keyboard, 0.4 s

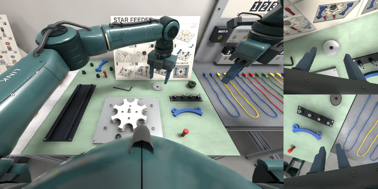R 289 213 262, -1 100 1, 82 0 57, 25. L 82 314 380, -1 100 0, 86 0 -51, 66. Base. Head 0 49. Camera 375, 0 75 66, 100 0 0

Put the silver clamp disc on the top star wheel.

L> f16 s2
